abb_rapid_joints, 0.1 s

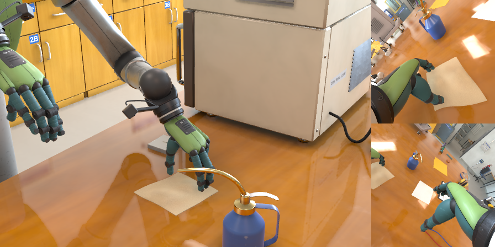R joints 57 19 -54 113 37 -97 45, 512 0 260, 0 0 -100, 93 37 0, 96, tips 15 -12 123, 21 106 124, 4 106 125, -13 107 122, -28 104 102. L joints 5 33 -12 108 14 -74 36, 508 325 33, -1 -1 -100, -96 -27 2, 83, tips 15 2 124, 24 -96 125, 7 -96 125, -10 -40 66, -22 -39 60. Camera 1323 -227 630, -75 51 -43, 56 83 -1
T_ROB_R: MoveAbsJ [57.2,19.4,-53.5,113.0,37.2,-97.2,44.6], vmax, fine, tool0;
T_ROB_R: g_MoveTo 96.0;
T_ROB_R: Set_thumb [14.9,-12.0,123.1];
T_ROB_R: Set_index [21.1,105.6,124.2];
T_ROB_R: Set_middle [3.9,106.3,125.3];
T_ROB_R: Set_ring [-12.6,106.7,121.6];
T_ROB_R: Set_little [-28.1,104.3,102.2];
T_ROB_L: MoveAbsJ [5.4,33.1,-12.0,107.8,13.7,-73.9,36.3], vmax, fine, tool0;
T_ROB_L: g_MoveTo 83.1;
T_ROB_L: Set_thumb [14.7,2.3,124.1];
T_ROB_L: Set_index [23.7,-95.6,125.3];
T_ROB_L: Set_middle [6.6,-95.9,125.0];
T_ROB_L: Set_ring [-10.0,-39.9,65.7];
T_ROB_L: Set_little [-21.6,-39.1,59.8];

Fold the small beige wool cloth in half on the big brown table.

T_ROB_L: MoveAbsJ [3.8,34.4,-10.6,106.9,15.1,-71.6,35.4], vmax, fine, tool0;
T_ROB_L: g_MoveTo 83.8;
T_ROB_L: Set_thumb [14.7,2.9,124.1];
T_ROB_L: Set_index [23.7,-96.0,125.3];
T_ROB_L: Set_middle [6.5,-96.3,125.0];
T_ROB_L: Set_ring [-10.1,-40.1,65.6];
T_ROB_L: Set_little [-21.1,-39.2,59.3];
